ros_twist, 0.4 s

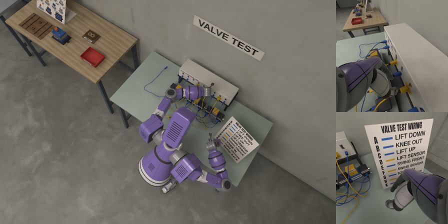R 398 -120 200, 8 54 -84, 77 -56 -29, 14, tips 15 26 124, 15 68 125, 6 43 74, -10 40 66. L 649 239 215, 48 -15 -87, 23 -93 29, 13, tips 14 -28 124, 15 -68 126, 7 -45 67, -10 -41 60. Base. Camera -331 -359 2198, 28 30 -91, 77 -64 2

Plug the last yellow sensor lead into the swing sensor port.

right_twist: {linear: {x: -0.037, y: 0.237, z: -0.062}, angular: {x: -0.10, y: -0.15, z: 0.66}}
right_gripper: {position: 0.014}
right_thumb: {thumb_x: 0.000, thumb_y: 0.000, thumb_z: 0.000}
right_index: {index_x: 0.000, index_y: 0.000, index_z: 0.000}
right_middle: {middle_x: 0.000, middle_y: 0.000, middle_z: 0.000}
right_ring: {ring_x: 0.000, ring_y: 0.000, ring_z: 0.000}
left_twist: {linear: {x: -0.188, y: 0.140, z: 0.068}, angular: {x: -0.09, y: -0.08, z: -0.50}}
left_gripper: {position: 0.015}
left_thumb: {thumb_x: 0.002, thumb_y: 0.002, thumb_z: 0.003}
left_index: {index_x: 0.000, index_y: 0.000, index_z: 0.000}
left_middle: {middle_x: 0.000, middle_y: 0.002, middle_z: 0.009}
left_ring: {ring_x: 0.000, ring_y: -0.001, ring_z: 0.010}
cmd_vel: {linear: {x: 0.000, y: 0.000}, angular: {z: 0.000}}
